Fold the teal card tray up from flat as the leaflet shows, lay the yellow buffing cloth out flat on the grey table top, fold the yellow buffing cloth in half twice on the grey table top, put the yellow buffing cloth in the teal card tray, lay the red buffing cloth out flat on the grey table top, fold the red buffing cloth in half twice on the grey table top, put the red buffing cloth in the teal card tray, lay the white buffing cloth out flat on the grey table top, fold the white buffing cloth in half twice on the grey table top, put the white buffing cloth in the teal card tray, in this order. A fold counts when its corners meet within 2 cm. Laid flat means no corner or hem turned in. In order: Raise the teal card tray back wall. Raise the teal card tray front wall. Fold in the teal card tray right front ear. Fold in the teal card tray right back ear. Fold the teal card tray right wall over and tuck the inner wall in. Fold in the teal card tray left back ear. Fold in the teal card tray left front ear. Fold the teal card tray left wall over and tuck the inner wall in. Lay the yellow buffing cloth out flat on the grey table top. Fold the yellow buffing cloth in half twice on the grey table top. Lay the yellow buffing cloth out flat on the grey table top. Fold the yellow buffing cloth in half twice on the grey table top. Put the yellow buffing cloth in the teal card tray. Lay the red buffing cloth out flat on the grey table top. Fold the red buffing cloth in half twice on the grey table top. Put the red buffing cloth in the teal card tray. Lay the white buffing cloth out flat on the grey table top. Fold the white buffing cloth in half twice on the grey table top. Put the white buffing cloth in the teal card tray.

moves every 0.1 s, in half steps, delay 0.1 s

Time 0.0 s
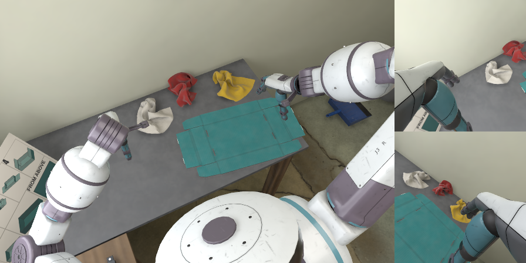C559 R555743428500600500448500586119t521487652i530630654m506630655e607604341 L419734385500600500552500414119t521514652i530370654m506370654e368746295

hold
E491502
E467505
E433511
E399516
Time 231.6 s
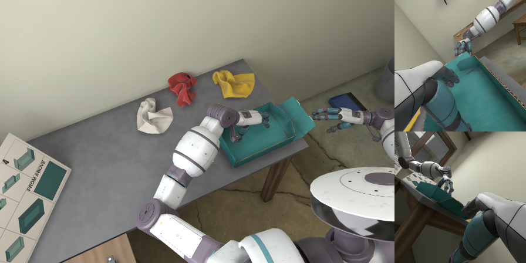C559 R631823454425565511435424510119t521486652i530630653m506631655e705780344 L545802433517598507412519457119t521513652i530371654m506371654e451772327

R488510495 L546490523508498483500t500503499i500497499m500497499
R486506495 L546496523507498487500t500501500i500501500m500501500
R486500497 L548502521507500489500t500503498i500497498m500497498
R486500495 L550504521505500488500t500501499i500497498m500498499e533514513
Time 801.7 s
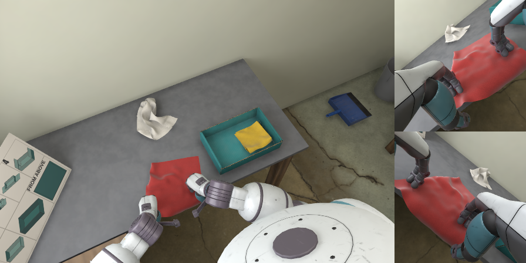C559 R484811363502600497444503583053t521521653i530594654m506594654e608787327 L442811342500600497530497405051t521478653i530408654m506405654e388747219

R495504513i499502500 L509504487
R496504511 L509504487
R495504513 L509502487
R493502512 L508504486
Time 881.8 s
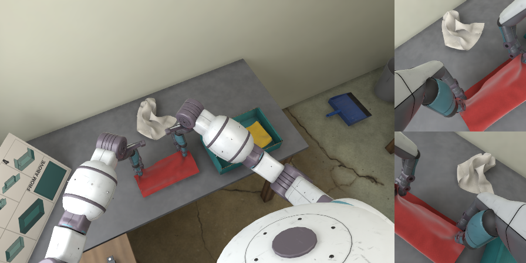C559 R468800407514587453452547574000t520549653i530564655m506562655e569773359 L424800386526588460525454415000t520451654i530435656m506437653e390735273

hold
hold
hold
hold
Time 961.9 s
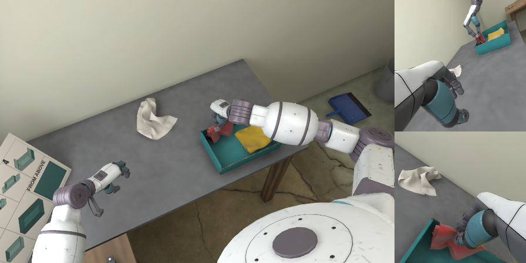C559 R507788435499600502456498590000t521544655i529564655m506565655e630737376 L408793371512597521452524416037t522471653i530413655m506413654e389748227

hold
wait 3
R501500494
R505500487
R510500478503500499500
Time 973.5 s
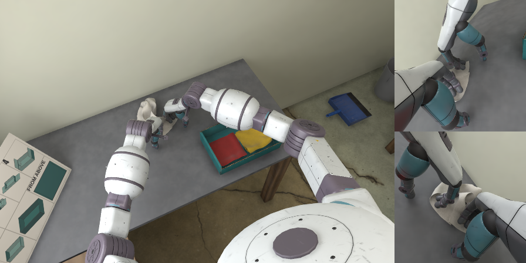C559 R460811452507600496412508547052t521522653i530594654m506594654e578742387 L438811429500600492493492401051t521478653i529406654m506406654e419754295

R504504475500506500500 L500506479497504501500
R505504473498506499500 L502506476
R505504471498506499500 L501506473498504499500
R506506467498506499500 L500504470498504499500i501502500
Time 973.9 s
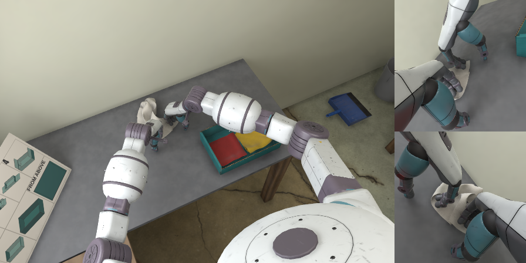C559 R461810447507600496414508550052t521522653i529594655m506595654e581743386 L438811425499600492491492401052t521478653i529404654m506406654e417755291

R509504466499506497500 L501504469497504501500
R510504465499506497500i501500500 L504506468497506501500i500502500
R509504462498508499500 L504506468497506501500
R510504460498508499500 L503504465498506499500i500502501
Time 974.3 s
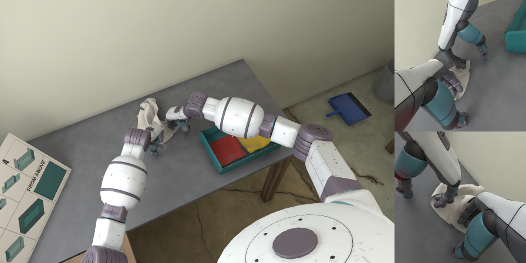C559 R463810440507600496417508555052t521522653i530594655m506595654e587746384 L439811418499600492487492401052t521478653i530405654m506406654e414757284

R511504458501508498500 L505504462498506499500
R512504457501510498500 L503506461498506499500
R513504455498510499500 L506506460497506501500
R513504455498510499500 L504506459497506501500
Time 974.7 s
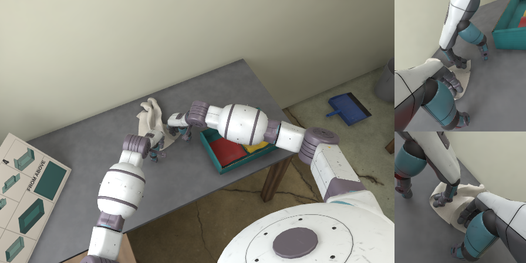C559 R465810432506600496420507560052t521522653i530594655m506595654e591748382 L440810411499600493483493402051t521478653i530406655m506406654e411758279

R513504455498510499500 L504506459498506499500i500502499
R514504453499510497500 L505506457496506498500
R514504453499510497500i499500500 L505504457496508500500i500501499
R514504453499510497500 L507504458497508501500
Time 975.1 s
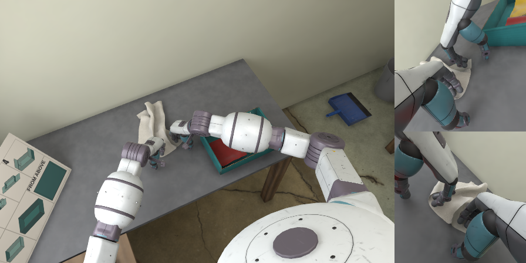C559 R468810421506600495426508566052t521522653i530594655m506595654e597752378 L441811402498600493479493403051t521478653i530407654m506406654e408759270

R514504453498510499500 L507504458498506499500i500499500
R515506451498510499500 L507504458498506499500
R515504451499510497500i500499499 L505504457498506499500
R514504453499510497500 L506504460498506499500
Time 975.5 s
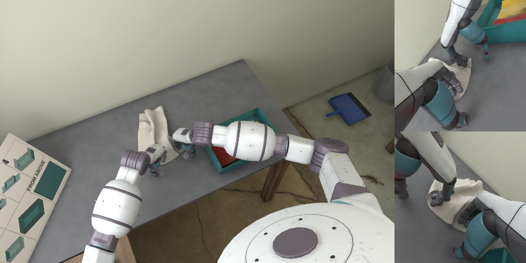C559 R471811412505600494431507572052t521522653i529595655m506595654e601755375 L442811393497600493474493404051t521478653i530406654m506406654e405760262

R513504455499510497500i501499500 L506504460497506501500
R512504457498508499500 L505504462497508501500i501500501
R512504457498508499500 L505504462
R513504459499508497500m500499500 L507506463496506498500
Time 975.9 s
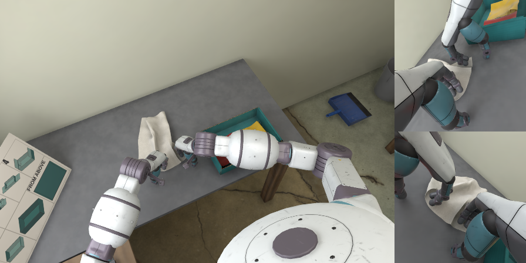C559 R473811403505600494435508576052t521522653i530594654m506595654e603757372 L443811386497600493470492405052t521478653i530406654m506406654e403760257

R512504461499508497500 L506506464496506498500
R511504463498508499500 L505506466497506501500i500501500
R510504465498508499500 L506506469497506501500
R509504466499508497500 L505504471
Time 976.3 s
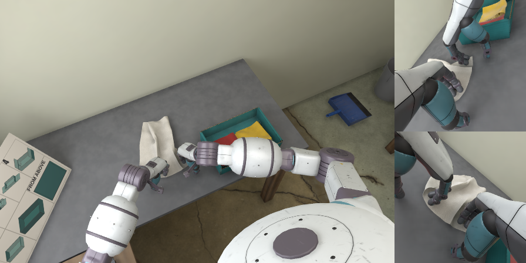C559 R476811395504600494440508580052t521522653i530594654m506594654e605760369 L444810379497600493466493406052t521478653i530405655m506406654e401760251

R508504468499508497500 L505504471498504499500
R507504470498506499500m500501500 L504504472498504499500
R508504473498506499500i500500501 L503504477497504501500i499501499
R508504477 L503504481497504501500
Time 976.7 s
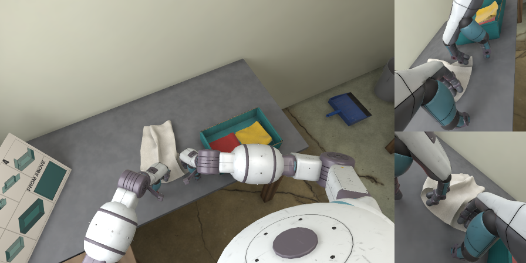C559 R478811389504600493444508583052t521522653i530594654m506594654e606762366 L445810373497600493463493407052t521478653i530405655m506406654e399759246

R507504479501504498500 L502504483
R506506485 L500504487498502499500
R503506490 L502502492
Ri499498499 Li501500501
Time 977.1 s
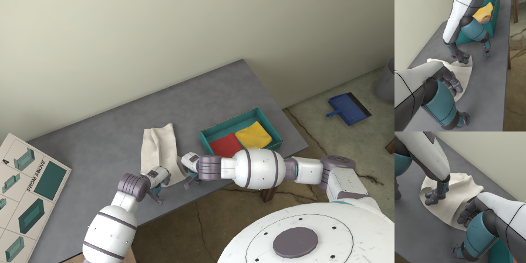C559 R479810385504600494447507584053t521522653i530595655m506595654e607764364 L446811370497600493461492408051t521478653i529406654m506406654e398759243

hold
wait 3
Ri501500500m500499500 L500500500
L499500502497502501500i500499500
L499498502496502503500
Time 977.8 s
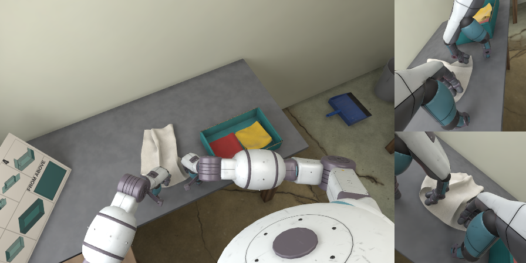C559 R479811384504600494447507584052t521522653i529593654m506595654e607764364 L446810369497600493461492408051t521478653i530407655m506406654e398759243

L497494501494502503500
Ri500501501m500500501 L495494497
L490494497497500501500
R500504500 L485498494
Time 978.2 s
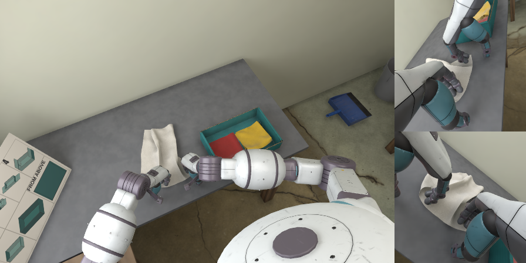C559 R479811384504600494447507584051t521522653i530593654m506594654e607764364 L445809369495599490460488409051t521478653i530406655m506406654e398758245

L483500493
Rm499501500 L481502492
Ri500502500 L481500494497500501500
L481500494
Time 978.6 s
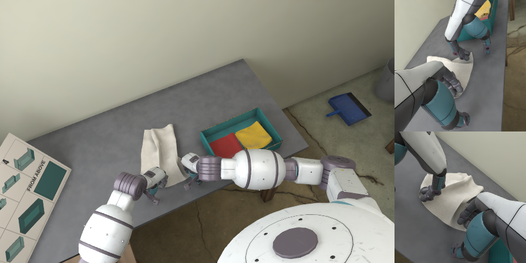C559 R479811384504600494447507584051t521522653i530593655m506594655e607764364 L442809367495599489460488409051t521478653i530406655m506406654e396756243

Rm500501500 L481500492
L482502490
Ri501502500 L482500490
L480502491500498500500
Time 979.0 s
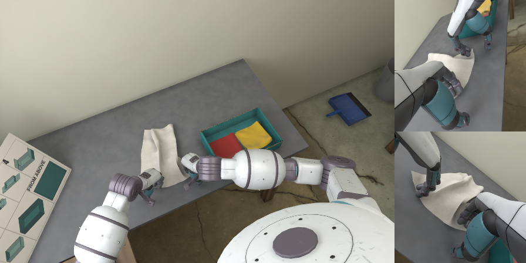C559 R479811384504600494447507584052t521522653i530594655m505594655e607764364 L438809365495599488460487409051t521478653i530406655m506406654e395755241

Ri501502500 L480502491500496500500
Ri500502500 L482502490500494500500
L482502490500494500500
Rm501501500 L481502492500494500500
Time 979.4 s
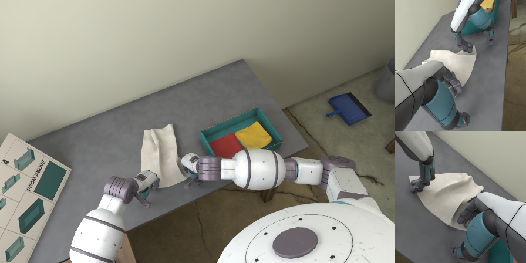C559 R479811384504600494447507584052t521522653i530594654m505594654e607764364 L434809364495599488463487408051t521478653i530406655m506406654e394754239

L481502492
Ri500502501 L485500494500496500500
Rm500501500 L490500497
L496500498
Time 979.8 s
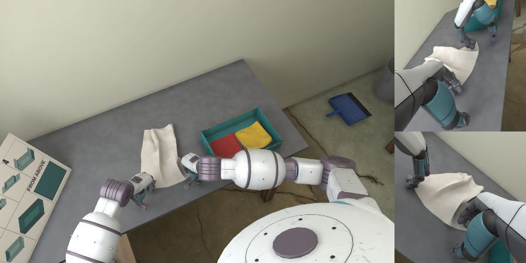C559 R479811384504600494447507584052t521522653i530594655m506595654e607764364 L430809362496599488466487407051t521478653i530406655m506406654e393753236

Rm499500500 L498500499
Ri500502500
Rm500499500
hold
R502502501 L499498502500496500500
R502498501496498498500 L500496504
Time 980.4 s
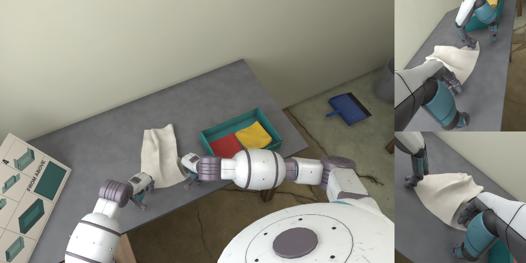C559 R479811384504600494447507584052t521522653i530594655m506594654e607764364 L430809362495599488467487407051t521478653i530406655m506406654e393753235

R501492503496494498500 L501492507500494500500
R500490504498490499500 L500490509500492500500
R500492509498484499500i500499500 L498494512501490498500
R500496512498478499500 L498498517503490499500
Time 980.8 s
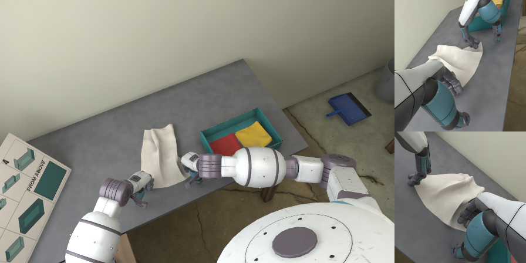C559 R479809385505600493444509582053t521522653i530596655m506594654e608763365 L430808363496599488471487405051t521478653i530406655m506406654e393753236

R500498513499474502500i500498500 L497500521503490499500
R500500513499472502500 L497500521503490499500
R500498512499472502500 L497500521502488501500
R501498512499474502500 L497502521502490501500
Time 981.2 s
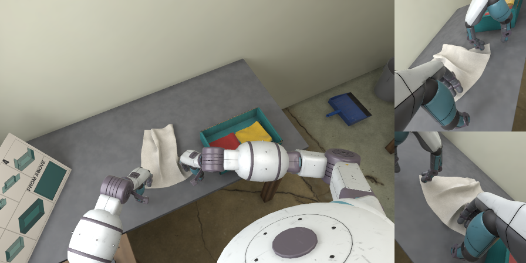C559 R479809387506600493430509571052t521522653i530594655m506594654e610759368 L429807367498599489478489403051t521478653i530406655m506406654e394755238

R500500512500478500500 L499502518503492499500
R500502509500482500500 L498506512503494499500
R498504504499488502500 L498510508502496501500
R500508504499492502500 L499510506
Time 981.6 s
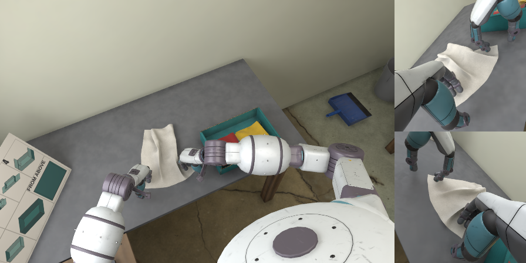C559 R479809390507600495419509558052t521522653i530594655m506594654e612755371 L429808371499600490484490402051t521478653i530406655m506406654e396757241

R501508503 L500508504
R501504503500498500500 L501506503
R500502500
L500502500
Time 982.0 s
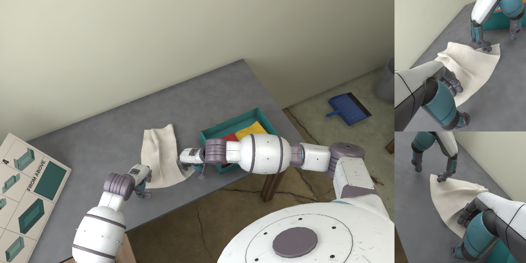C559 R479810390507600495417509554052t521522653i530594655m506594654e613754371 L429810372499600490485490402051t521478653i530406655m506406654e397757241

hold
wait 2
R500502500 L500502500
L500504500
R500504500 L500504500
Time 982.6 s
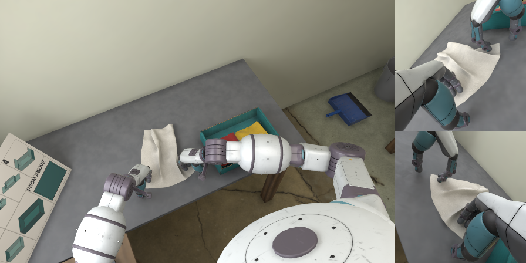C559 R479810390507600495417509554052t521522653i530594655m506594654e613754371 L429810372499600491485490402051t521478653i530406655m506406654e397758241

R500504500 L500504500
R500506500
Ri500501500
R500504500 L500504500
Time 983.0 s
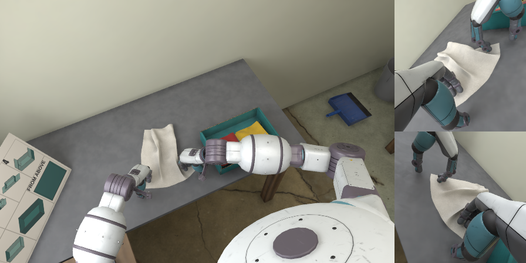C559 R479811390507600495416508554051t521522653i530593655m506594654e613755371 L429810372499600491485491402051t521478653i530406655m506406654e397758241

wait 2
R502504496 L502504496
R506504494498502499500i500502500 L502504492500498500500
R507504490498504499500 L505504487500496500500
R509504487499506497500 L508504481497494501500
R510504485499506497500 L509504480497494501500
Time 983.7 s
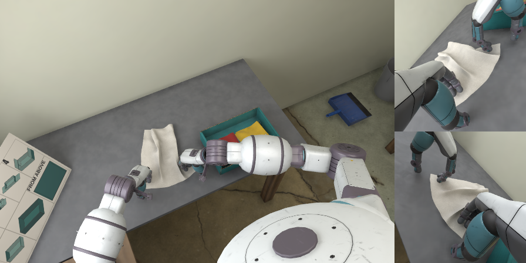C559 R480810389506600495417508556053t521522653i530596655m506594654e614755370 L429810371499600492486492401052t521478653i530405655m506406654e397758239

R511504483501506498500i500499500 L509504480497494501500
R511504483500506500500 L510506478498492499500
R511504481498506499500i500498500 L511504476498492499500
R511504479499508497500 L513504473497492501500
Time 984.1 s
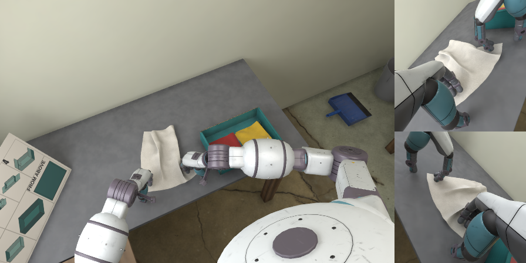C559 R482811386506600495420508559053t521522653i530596655m506594654e615756369 L431810367499600491491491401052t521478653i530405655m506406654e398759236

R511504476499508497500 L514504474499490502500i501502499
R513504475499508497500i500498500 L515506472500490500500
R513504475498508499500 L515504472498490499500
R513504475498510499500 L514504469497490501500
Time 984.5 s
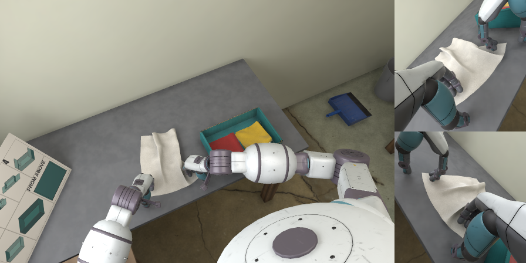C559 R484810382506600494423508564052t521522653i530595655m506594654e617758366 L434811362500600492498492400051t521478653i530406654m506406654e399760231

R513504475499510497500 L514504469497488501500i499500501
R513504473501510498500 L516504470498488499500i499499501m500500501
R513504473501510498500 L516504470498490499500
R513504473498510499500 L517506468497490501500i500501500
